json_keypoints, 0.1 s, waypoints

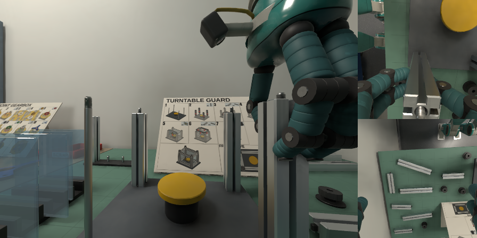R 305 -433 429, 0 0 -100, 0 100 0, 126, tips 0 -75 146, 12 74 147, -12 74 147. L 323 -86 151, -1 0 -100, 100 1 -1, 16, tips 0 17 144, 12 -17 146, -12 -17 145. Base. Head 6 0. Camera 191 9 173, 100 10 0, 10 -100 0
{"right": {"points": [304.7, -433.3, 549.2, 304.8, -506.3, 429.1, 304.8, -360.2, 429.2], "thumb": [0.0, -74.9, 145.6], "index": [11.5, 73.6, 146.7], "middle": [-11.5, 73.6, 146.7]}, "left": {"points": [324.4, -85.5, 271.4, 341.1, -85.4, 151.1, 304.7, -85.8, 151.6], "thumb": [0.0, 16.6, 144.3], "index": [11.5, -16.8, 145.6], "middle": [-11.5, -17.0, 145.4]}, "base": [0.0, 0.0, 0.000], "head": [0.097, 0.002]}

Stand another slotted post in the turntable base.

{"right": {"points": [304.6, -433.2, 549.2, 304.7, -506.2, 429.1, 304.8, -360.1, 429.2]}, "left": {"points": [324.5, -85.4, 264.0, 334.0, -85.5, 143.8, 311.9, -85.7, 144.1], "thumb": [0.0, -4.9, 134.0], "index": [11.5, -0.1, 139.1], "middle": [-11.5, 0.8, 138.4]}, "base": [0.0, 0.0, -0.001], "head": [0.085, 0.005]}
